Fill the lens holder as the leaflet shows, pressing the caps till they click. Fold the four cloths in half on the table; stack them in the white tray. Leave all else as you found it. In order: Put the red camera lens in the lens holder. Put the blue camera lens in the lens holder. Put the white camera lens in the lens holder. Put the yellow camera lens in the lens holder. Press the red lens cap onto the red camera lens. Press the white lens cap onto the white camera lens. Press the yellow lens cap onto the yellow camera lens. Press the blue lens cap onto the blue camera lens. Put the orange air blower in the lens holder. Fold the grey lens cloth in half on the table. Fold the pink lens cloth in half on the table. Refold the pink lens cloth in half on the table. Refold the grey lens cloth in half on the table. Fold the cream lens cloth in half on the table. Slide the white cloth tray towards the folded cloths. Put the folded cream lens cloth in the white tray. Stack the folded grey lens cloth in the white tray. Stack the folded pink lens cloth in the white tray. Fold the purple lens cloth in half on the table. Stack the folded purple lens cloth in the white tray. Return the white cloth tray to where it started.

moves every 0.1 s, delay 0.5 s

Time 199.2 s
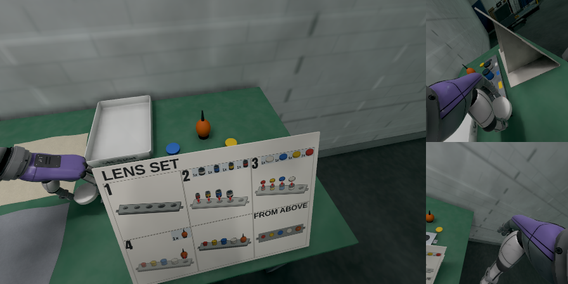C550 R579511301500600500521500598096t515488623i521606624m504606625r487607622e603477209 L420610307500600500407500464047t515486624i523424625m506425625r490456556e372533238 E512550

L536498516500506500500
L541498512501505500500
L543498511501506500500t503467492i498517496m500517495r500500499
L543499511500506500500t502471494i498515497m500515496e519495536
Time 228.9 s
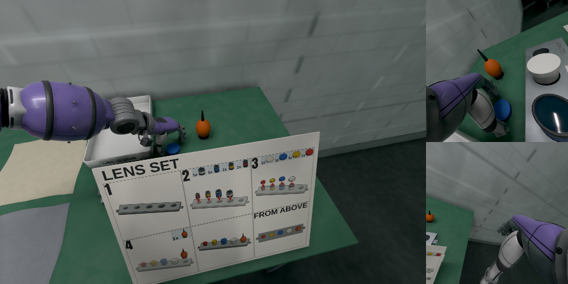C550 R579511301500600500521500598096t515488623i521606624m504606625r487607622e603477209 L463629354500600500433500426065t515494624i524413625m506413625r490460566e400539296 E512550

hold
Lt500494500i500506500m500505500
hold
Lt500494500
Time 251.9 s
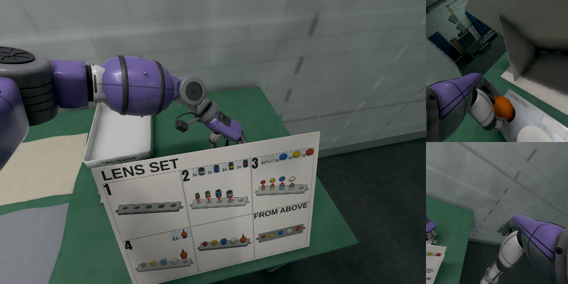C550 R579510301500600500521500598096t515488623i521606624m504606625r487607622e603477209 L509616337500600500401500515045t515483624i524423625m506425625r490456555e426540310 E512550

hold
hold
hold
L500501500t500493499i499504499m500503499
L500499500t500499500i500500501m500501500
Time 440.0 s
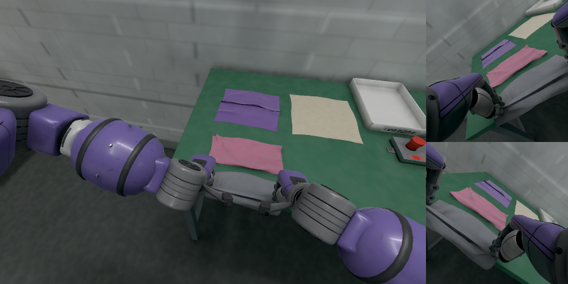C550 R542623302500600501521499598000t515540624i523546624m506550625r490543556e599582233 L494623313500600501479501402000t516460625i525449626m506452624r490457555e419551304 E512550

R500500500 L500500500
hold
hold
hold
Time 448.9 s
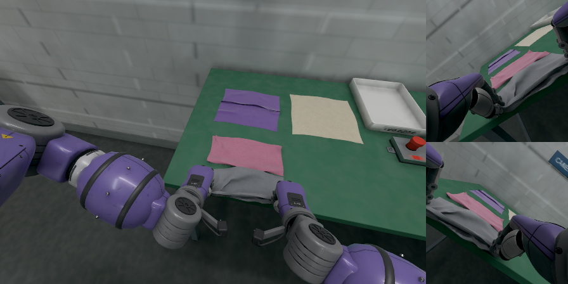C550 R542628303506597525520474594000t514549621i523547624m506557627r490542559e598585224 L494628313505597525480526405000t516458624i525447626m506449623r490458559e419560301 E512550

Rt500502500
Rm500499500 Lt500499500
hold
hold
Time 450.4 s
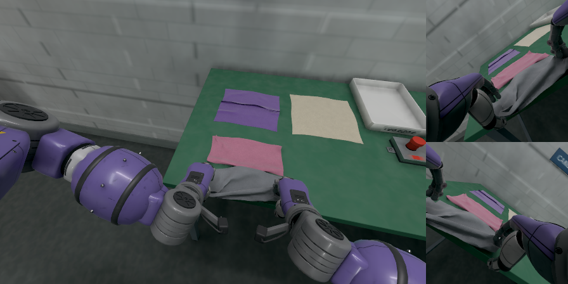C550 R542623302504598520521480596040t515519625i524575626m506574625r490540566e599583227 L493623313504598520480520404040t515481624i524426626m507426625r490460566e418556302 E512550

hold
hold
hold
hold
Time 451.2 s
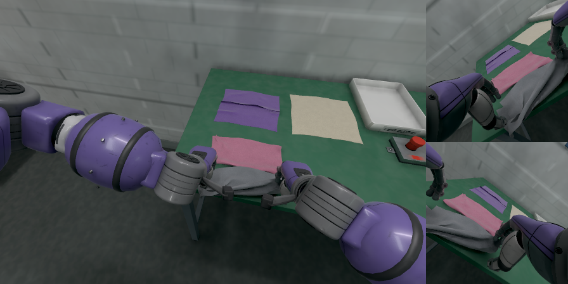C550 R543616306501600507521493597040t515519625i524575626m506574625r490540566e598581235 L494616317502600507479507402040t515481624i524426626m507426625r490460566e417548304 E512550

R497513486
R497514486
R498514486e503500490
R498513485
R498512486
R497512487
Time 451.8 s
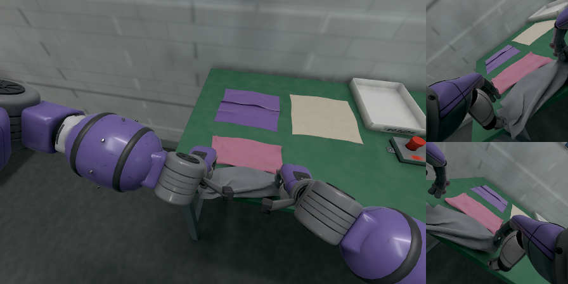C550 R542619303501600507521493597040t515519625i524575626m506574625r490540566e598582232 L494616317502600507479507402040t515481624i524426626m507426625r490460566e417548304 E512550

R498507493
R500503497
hold
R500500500
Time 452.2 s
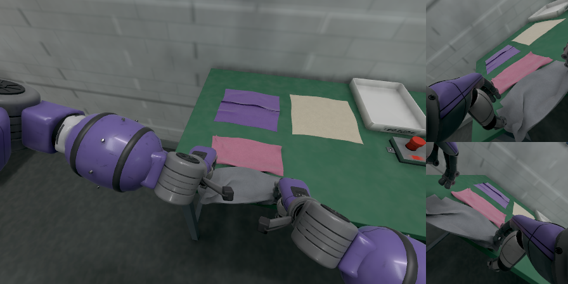C550 R541625296501600507521493597040t515519625i524575626m506574625r490540566e599583227 L494616317502600507479507402040t515481624i524426626m507426625r490460566e417548304 E512550

hold
Ri497489500m498513500
Rm498514500
hold
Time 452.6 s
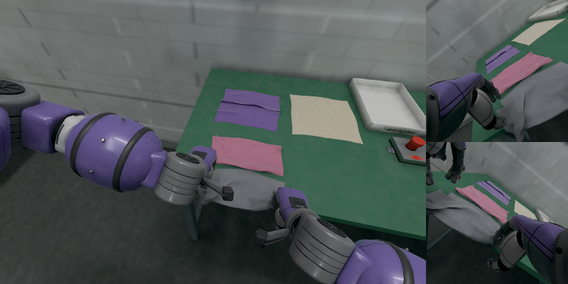C550 R541627294501600507521493597040t515519625i524575626m506574625r490540566e599583225 L494616317502600507479507402040t515481624i524426626m507426625r490460566e417548304 E512550

hold
hold
hold
hold
hold
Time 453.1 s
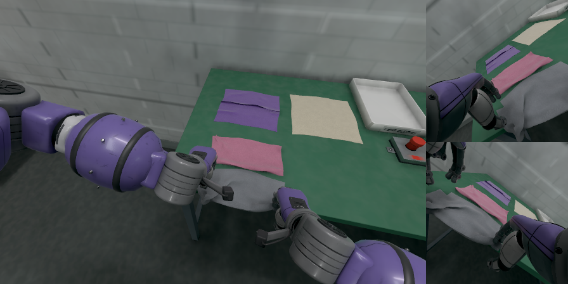C550 R541627294501600507521493597041t515519625i521565626m505586625r490540566e599583226 L494616317502600507479507402040t515481624i524426626m507426625r490460566e417548304 E512550

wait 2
R500495500
R500489499
R500486499
R500485501
R501486507
R503488513
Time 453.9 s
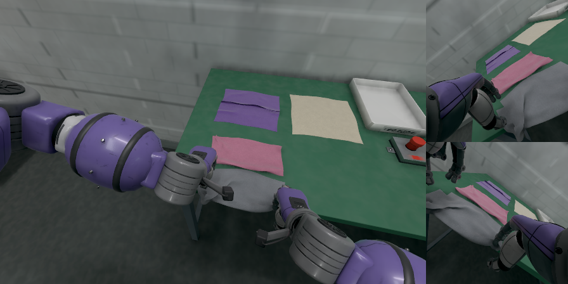C550 R541626294501600507521493597042t515519625i521564626m504588625r490540566e599583226 L494616317502600507479507402040t515481624i524426626m507426625r490460566e417548304 E512550

R504489516
R504489515
R502493509
R500497503
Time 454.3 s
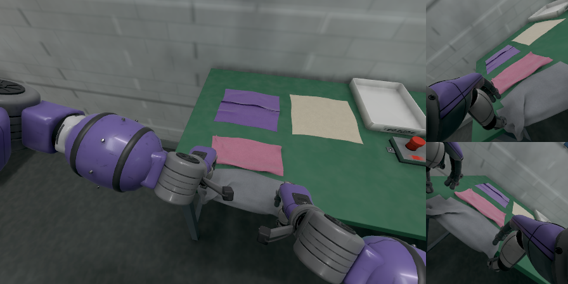C550 R541620295501600507521493597042t515519625i521564626m504588625r490540566e599583228 L494616317502600507479507402040t515481624i524426626m507426625r490460566e417548304 E512550

hold
hold
R500500500
hold
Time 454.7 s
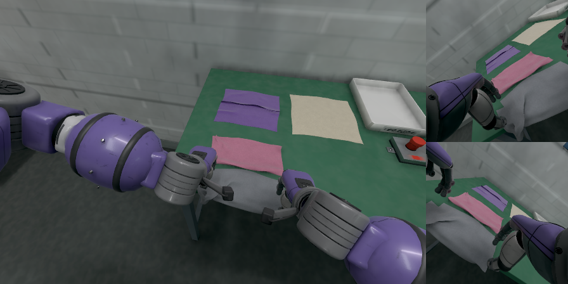C550 R542615301501600507521493597042t515519625i521564626m504588625r490540566e599582232 L494616317501600507479507402040t515481624i524426626m507426625r490460566e417548304 E512550

hold
B500499500
B500496500
B501492500
B502487500
B502483500
B502479500
B502476500
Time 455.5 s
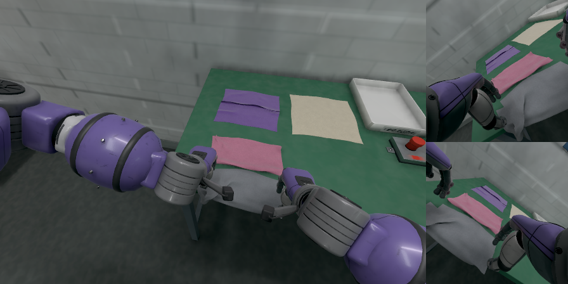C550 R542615301502600507521493597042t515519625i521564626m504588625r490540566e599582232 L495616317502600507479507402040t515481624i524426626m507426625r490460566e417548304 E512550

B503473500
B503470500
B504467500
B504466500
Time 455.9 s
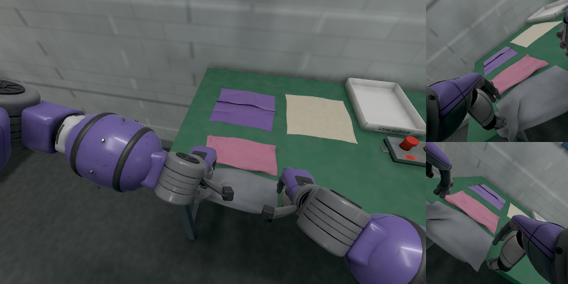C550 R542615301502600507521493597042t515519625i521564626m504588625r490540566e598582232 L494616317502600507479507402040t515481624i524426626m507426625r490460566e416548304 E512550

B504463501
B504463501
B504463500
B504462500
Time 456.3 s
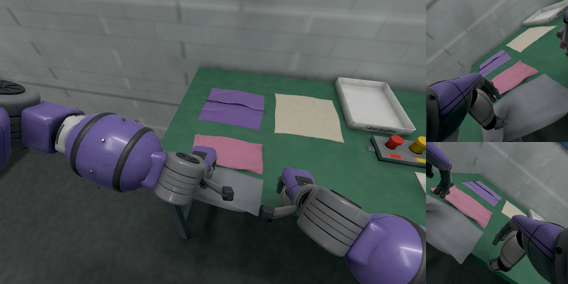C550 R542615301501600507521493597042t515519625i521564626m504588625r490540566e599582232 L494616317502600507479507402040t515481624i524426626m507426625r490460566e417548304 E512550

B504461500
B504463500
B504464500
B503466500
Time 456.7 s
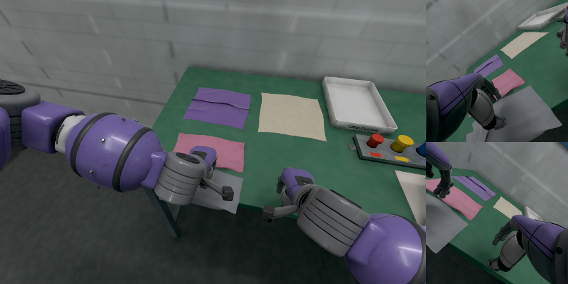C550 R542615301501600507521493597042t515519625i521564626m504588625r490540566e599582232 L494616317502600507479507402040t515481624i524426626m507426625r490460566e417548304 E512550

L499500500 B503468500
B503471500
B503474500
B503477500
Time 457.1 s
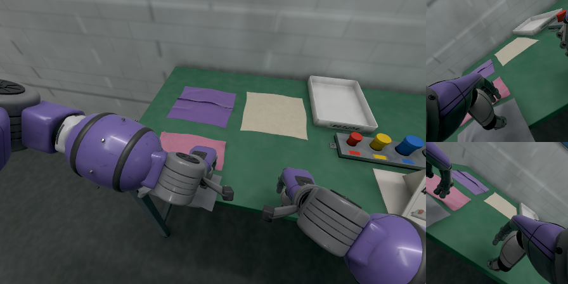C550 R542615301501600507521493597042t515519625i521564626m504588625r490540566e599582232 L494616317501600507479507402040t515481624i524426626m507426625r490460566e417548304 E512550

B502481501
B501485501
B501489500
B501493500
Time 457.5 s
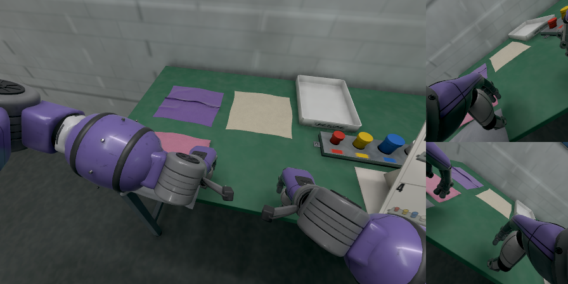C550 R542615301501600507521493597042t515519625i521564626m504588625r490540566e599582232 L494616317501600507479507402040t515481624i524426626m507426625r490460566e417548304 E512550

hold
hold
hold
hold
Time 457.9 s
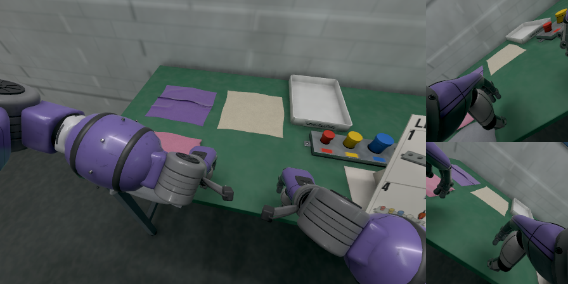C550 R542615301501600507521493597042t515519625i521564626m504588625r490540566e599582232 L494616317501600507479507402040t515481624i524426626m507426625r490460566e417548304 E512550

hold
R503502517499500500500t500497500i503514500m502490500 L503501516499500500500t500503500i500497500m500497500
R506503534498500500500t500491500i503520500m502495500 L506502531498500501500t500508500i500492500m500491500
R508503542497500501500t500491500i502518499m502498500 L507503539497500501500t500510500i500490500m500490500e507491506
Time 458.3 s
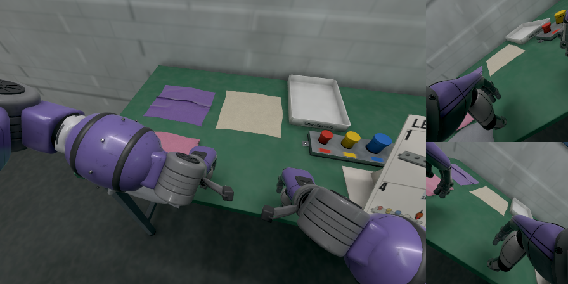C550 R542615301501600507521493597042t515519625i521564626m504588625r490540566e599582232 L494616317502600507479507402040t515481624i524426626m507426625r490460566e417548304 E512550

R509502541497500501500t500493500 L507503538497500500500i500493500e508491506
R509502540498500501500 L507502537498500500500e509493505
R508503538498500501500i500501500 L507502536498500500500t500501500e511496505
R507504539 L508502536498500500500e513497506
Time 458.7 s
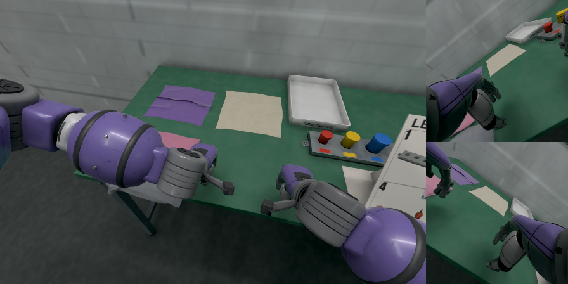C550 R544616308502600505521494598047t515516625i523575626m506582625r490540566e598582236 L496616323501600505479505402046t515483624i524423626m507422625r490460566e418548305 E512550

R507505540498500500500 L508503536498500500500e515497507
R508503540498500500500 L508503536498500501500
R508502541498500501500 L508503537498500501500
R507503540498500501500 L508503535498500500500
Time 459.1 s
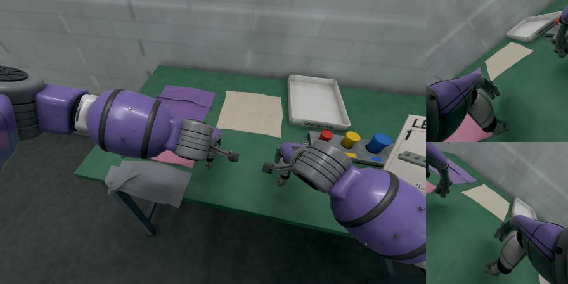C550 R547618325500600501521499598059t515510625i523584625m507584625r490540566e594580246 L499618339500600501479501402060t515491624i524416626m507416625r490460566e422545308 E512550

R506504539498500500500 L508503535498500500500
R506504539499500500500e482487527 L508503535498500500500
R505503536499500500500 L508502533498500500500
R504501523 L505500521
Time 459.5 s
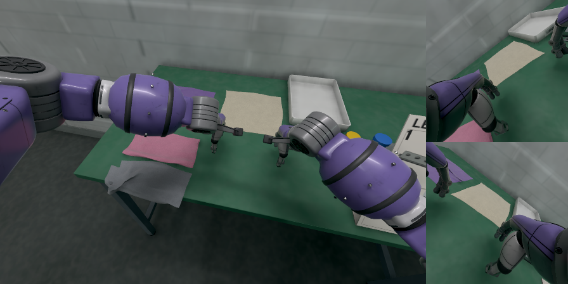C550 R551619344499600496521504598060t515509625i523584625m507584625r490540566e588578257 L503619356499600497479496402060t515491624i524416626m507415625r490460566e430543310 E512550

R501501507500500500500
R500500500
hold
hold
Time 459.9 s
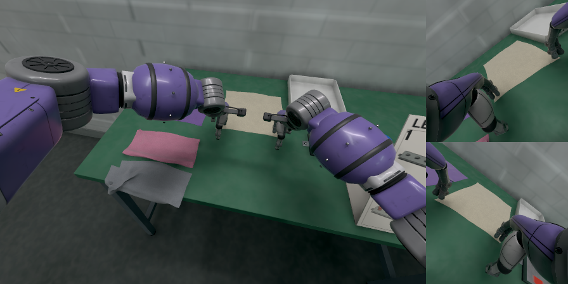C550 R553621359499600493521507598060t515509625i523584625m507584625r490540566e580573269 L506620369499600493479493402060t515491624i524416626m507415625r490460566e440545312 E512550

hold
hold
hold
L499500500
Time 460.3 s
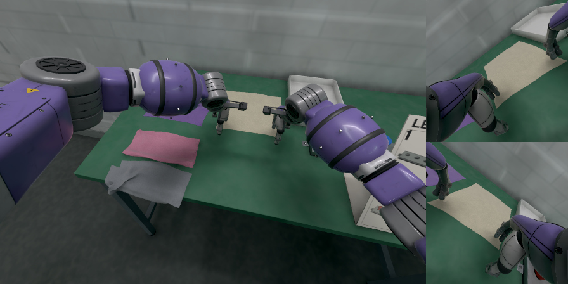C550 R553621361499600493521507598060t515509625i523584625m507584625r490540566e579572271 L506620371499600493479493402060t515491624i524416626m507415625r490460566e441545312 E512550

hold
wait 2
R502506506 L501506506
R504513513 L501512513
R504515516 L502515516e518507500
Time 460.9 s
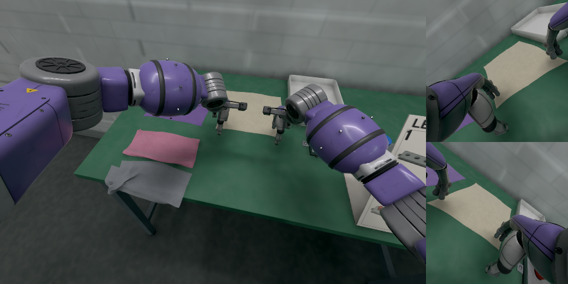C550 R553621361499600493521507598060t515509625i523584625m507584625r490540566e579572271 L506620371499600493479493402060t515491624i524416626m507415625r490460566e441545312 E512550

R504514514 L502514515
R503512508 L501511509
R502509503 L500509503
R500508501 L501508501
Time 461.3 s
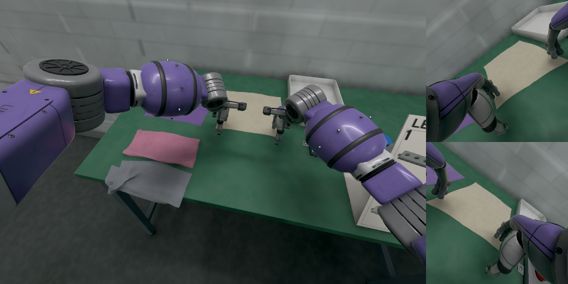C550 R554624363499600493521507597060t515509625i523584625m507584625r490540566e577572272 L506623374499600493479493402060t515491624i524416626m507415625r490460566e444547312 E512550

R500508500 L500509500
R500505495 L499506495
R499504488 L497503489
R498504484 L496502485
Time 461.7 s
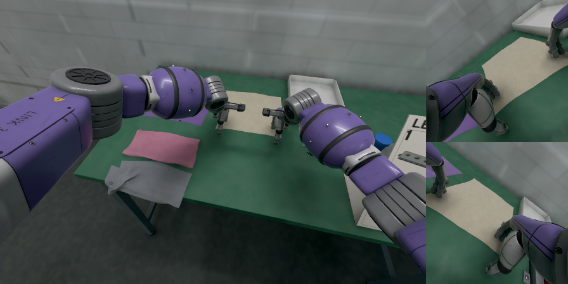C550 R556629367499600493521507598060t515509625i523584625m507584625r490540566e572571275 L507628378499600493479493402060t515491624i524416626m507415625r490460566e449550312 E512550

R497504483 L495502484m499505500
R497504483m499493500 L495502484m499506500
R498504483m499492500 L496502484m499506500
R498504483m499491500 L496502484m500506500e490496500
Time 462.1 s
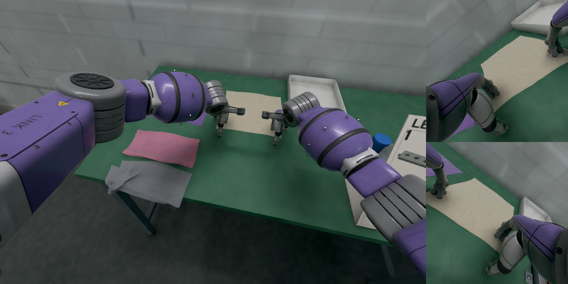C550 R555630366499600494521506598062t515509625i523584625m507589625r490540566e574573273 L507630376499600494479494402062t515491624i524415626m507412625r490460566e448551311 E512550

R498503483m499491500 L496502484m500506500
R498503484m499491500 L497502484
R497503484 L497502484m499505500
R497503484m500493500 L496502485
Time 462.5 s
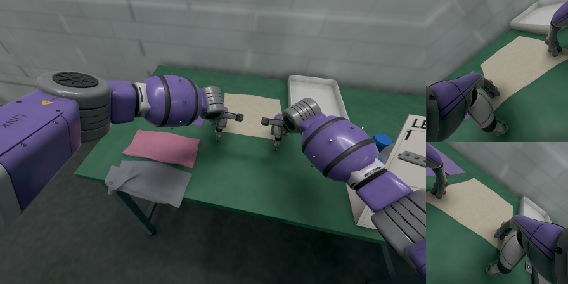C550 R554630360499600495521505598062t515509625i523584625m507589625r490540566e578576268 L505630370499600494479494402061t515491624i524416626m506413625r490460566e442550311 E512550

R497504484 L496502485
R498504484e508502492 L496502485
R498504484 L496502484
R498504483 L496502484m500502500
